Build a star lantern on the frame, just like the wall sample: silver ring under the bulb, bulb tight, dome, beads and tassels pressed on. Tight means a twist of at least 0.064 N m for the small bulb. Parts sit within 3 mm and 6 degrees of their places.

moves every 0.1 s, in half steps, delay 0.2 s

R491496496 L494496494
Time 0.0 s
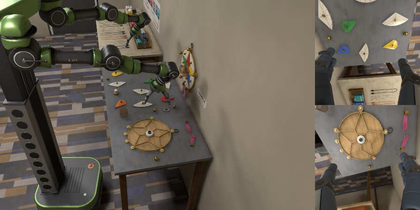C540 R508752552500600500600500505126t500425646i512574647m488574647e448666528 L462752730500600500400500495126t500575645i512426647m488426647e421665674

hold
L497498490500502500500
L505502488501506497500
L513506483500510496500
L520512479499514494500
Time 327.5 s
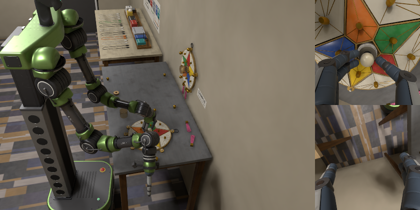C540 R501787439499600500495500600126t500425646i512574647m488574647e423764480 L498816557500600500563500578034t500526646i512475646m488475646e411765584

hold
hold
Lt500496500i500504500m500504500
Lt500495500
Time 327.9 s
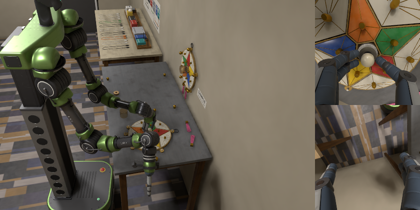C540 R500787439499600500495500600126t500425646i512574647m488574647e423764480 L497816557500600500561500580034t500526646i512475646m488475646e411765584

Lt500495500i500504500m500504500
Lt500495500i500504500m500504500
Lt500499500i500504500m500504500
Li500504500m500504500
Li500504500m500504500
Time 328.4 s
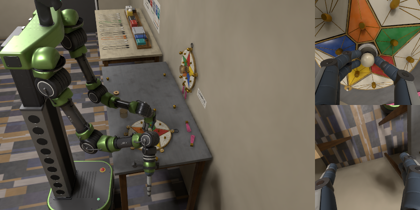C540 R501787439499600500495500600126t500425646i512574647m488574647e423764480 L498816557500600500561500579024t500521646i512480646m488480646e411765584

Li500504500m500504500
Li500504500m500501500
Lt500497499i500501500
Lt500494498i500503499m500503499
Lt500492497i500504498m500505498
Lt500494499i500503499m500503499
Lt500495499m500503499
Lt500495499
hold
hold
Lt500494498
Lm500504499
hold
hold
Li500504499
Lt500494498
hold
hold
hold
Lt500493498
hold
Lm500505499
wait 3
L498500501500508500500
L498500501500520500500
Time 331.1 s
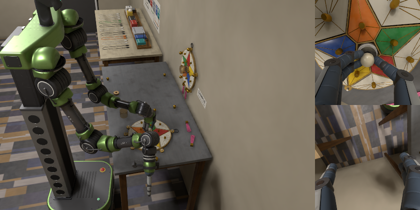C540 R501787439499600500495500600126t500425646i512574647m488574647e423764480 L498816557500600500561500579020t500520645i512484647m488483647e411765584

L498500501500530500500
L497498502500536500500
L497498502500538500500
L497498502500540500500
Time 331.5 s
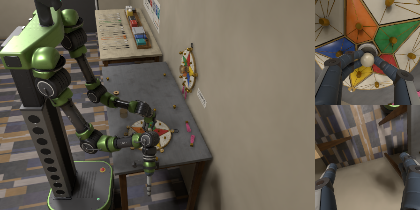C540 R500787439499600500495500600126t500425646i512574647m488574647e423764480 L498816557500600500572500570020t500520645i512484647m488483647e409766585

L498500501500540500500
L498500501500538500500
L498498501499538498500
L497498502499538498500
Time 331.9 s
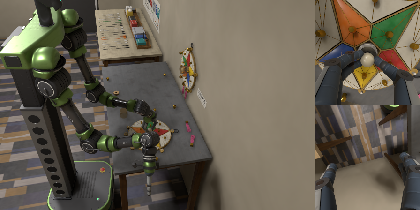C540 R501787439499600500495500600126t500425646i512574647m488574647e423764480 L498816557500600501586500551020t500520645i512484647m488483647e406767587

L497498502499538498500
L497500502500538500500
L498498501500532500500
hold
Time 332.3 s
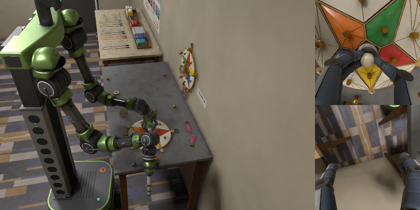C540 R501787439499600500495500600126t500425646i512574647m488574647e423764480 L498816557500600501595500530020t500520645i512484647m488483647e403768590

hold
hold
hold
Lt500497499i500502499m500502499
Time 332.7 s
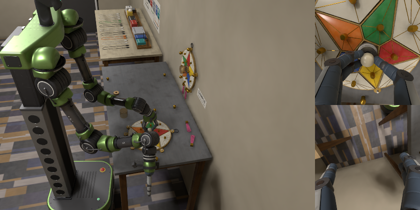C540 R500787439499600500495500600126t500425646i512574647m488574647e423764480 L498816557500600500598500522021t500521646i512483647m488483647e403768590

Lt500501500i500501500m500501500
Lt500502500i500498500m500498500
Lt500503500i500497500m500497500
Lt500503500i500496500m500496500
hold
Lt500501500i500496500m500497500
Lt500499500
Lt500499500
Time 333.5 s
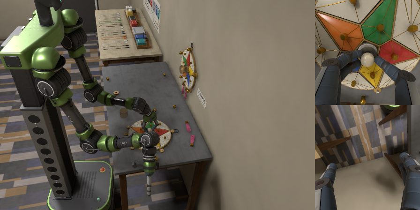C540 R500787439499600500495500600126t500425646i512574647m488574647e423764480 L498816557500600500598500522028t500524646i512479647m488479647e403768590

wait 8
L498500501500486500500
L498500501500462500500
L498498501500438500500
L498498501500426500500
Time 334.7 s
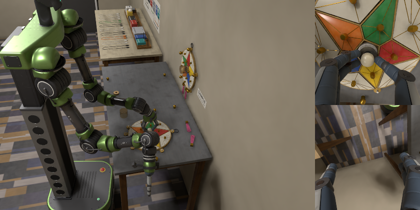C540 R500787439499600500495500600126t500425646i512574647m488574647e423764480 L498816557500600501597500526029t500524646i512477647m488478647e404768589

L500498500500424500500
L498498501502424499500
L498498501502422499500
L498498501500422500500
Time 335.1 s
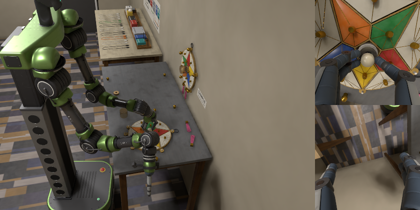C540 R501787439499600500495500600126t500425646i512574647m488574647e423764480 L498816557500600500577500564029t500524646i512477647m488478647e409766586

L498498501500422500500
L500498500500438500500
L499498503501462502500
L498498501501484502500
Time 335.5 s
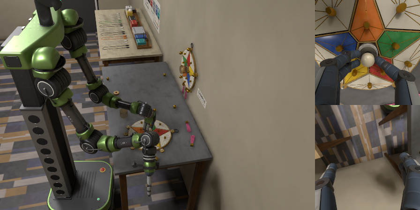C540 R501787439499600500495500600126t500425646i512574647m488574647e423764480 L498816557500600500540500592029t500524646i512477647m488478647e415763582

hold
L497498502
hold
hold
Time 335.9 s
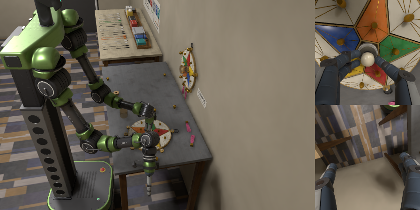C540 R500787439499600500495500600126t500425646i512574647m488574647e423764480 L498816557499600501529500596029t500524646i512477647m488478647e417762581

hold
Lt500496500i500505500m500505500
Lt500495500m500506500
Lt500495500i500505500
Lt500500499i500506500m500506500
Lt500501500i500506500m500501500
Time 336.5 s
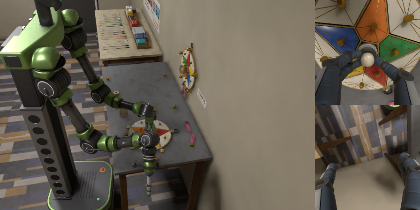C540 R501787439499600500495500600126t500425646i512574647m488574647e423764480 L498816557499600501530500596022t500521646i512481647m488482647e417762581

Li500503500
Lt500495499i500502499m500503499
Lt500491498i500504498m500506498
Lt500493498i500503498m500505498
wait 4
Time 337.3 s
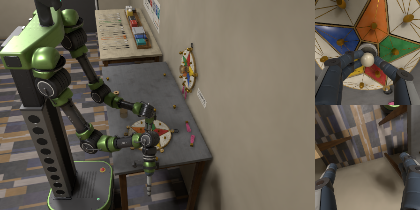C540 R501787439499600500495500600126t500425646i512574647m488574647e423764480 L498816557499600501530500596019t500520645i512484646m488484647e417762581

hold
hold
Lt500494499i500504499
Lt500494498
hold
hold
Lt500493498m500505498
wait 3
Li500505498m500506498
hold
hold
L498498501499514498500
L498498501499538498500
L498500501500562500500
L498498501500574500500
L498498501500578500500
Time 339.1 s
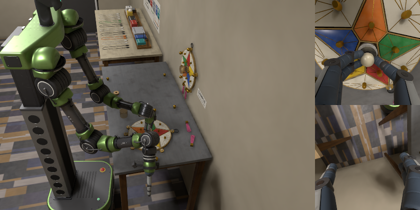C540 R501787439499600500495500600126t500425646i512574647m488574647e423764480 L498816557500600500546500589019t500520645i512484646m488484647e414764583

L497500502499578498500
L497500502499576498500
L497500502499576498500
L497500502500576500500
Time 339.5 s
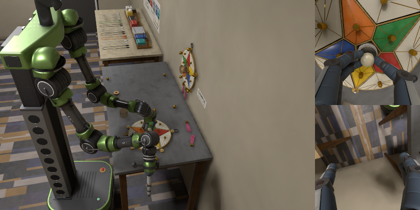C540 R501787439499600500495500600126t500425646i512574647m488574647e423764480 L498816557500600501584500554019t500520645i512484646m488484646e407767587

L498498501500564500500
L498498501500540500500
hold
hold
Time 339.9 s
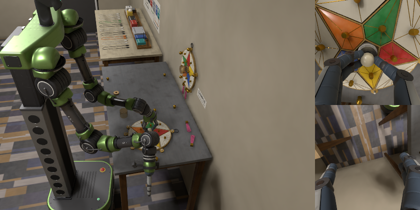C540 R500787439499600500495500600126t500425646i512574647m488574647e423764480 L498816557500600501597500522019t500520645i512484646m488484646e403768590

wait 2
Lt500496499i500502499m500503499
Lt500501500i500501500m500501500
Lt500502500i500498500m500498500
Lt500503500i500497500m500497500
Lt500503500i500496500m500496500
hold
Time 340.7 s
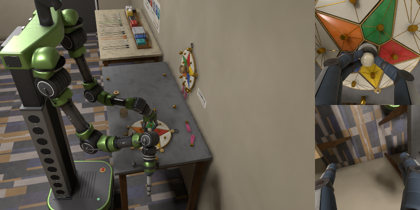C540 R500787439499600500495500600126t500425646i512574647m488574647e423764480 L498816557500600501598500522024t500523646i512482646m488482647e403768590

Lt500501500i500497500m500496500
hold
Lt500499500i500498500
hold
hold
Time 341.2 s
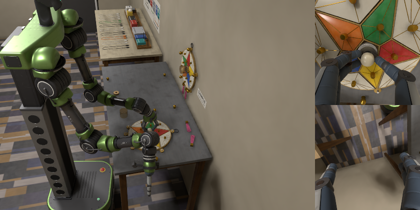C540 R500787439499600500495500600126t500425646i512574647m488574647e423764480 L498816557500600501598500522029t500524646i512478646m488478647e403768590

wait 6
L498500501500486500500
L498500501500462500500
L498498501500440500500
L498498501500428500500
L498498501500424500500
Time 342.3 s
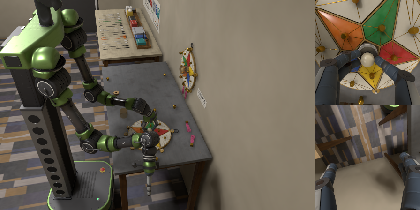C540 R500787439499600500495500600126t500425646i512574647m488574647e423764480 L497816557499600501594500534029t500523646i512478647m488477647e405768589

L498498501502422499500
L498496501502422499500
L498498501502422499500
L498498501500422500500
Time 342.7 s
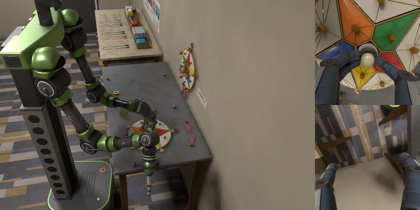C540 R501787439499600500495500600126t500425646i512574647m488574647e423764480 L497816557499600501570500572029t500523646i512478647m488477647e410765585

L499498503500436500500
L499498503500462500500
hold
hold
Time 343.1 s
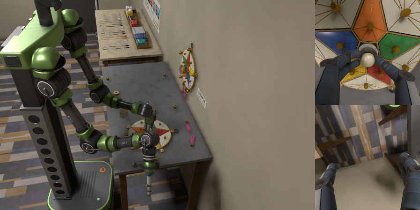C540 R501787439499600500495500600126t500425646i512574647m488574647e423764480 L498816557500600500533500594029t500523646i512478647m488477647e416763581

hold
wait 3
Lt500495500i500505500m500505500
hold
Lt500495500m500505500
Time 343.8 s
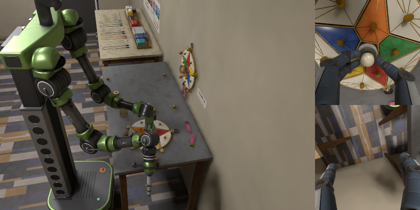C540 R501787439499600500495500600126t500425646i512574647m488574647e423764480 L498816557500600501530500595026t500522646i512479647m488479647e416763581

Lt500500499i500505500m500505500
Li500505500m500505500
Lt500497499i500501500m500501500
Lt500493499i500502499m500503499
Lt500490498i500504498m500504498
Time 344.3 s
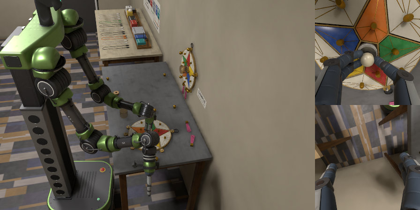C540 R500787439499600500495500600126t500425646i512574647m488574647e423764480 L498816557500600501531500595022t500522645i512483647m488483647e416763581

hold
Lm500505498
hold
hold
hold
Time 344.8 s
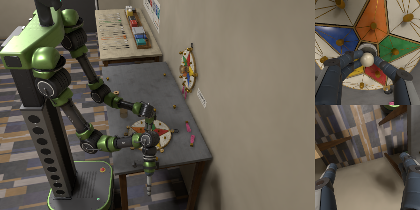C540 R500787439499600500495500600126t500425646i512574647m488574647e423764480 L498816557500600501531500595020t500520646i512483647m488483647e416763581

hold
hold
hold
hold
L498498501
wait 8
L498498501500512500500
L498498501500538500500
L498498501500560500500
L498498501500574500500
L498500501500578500500
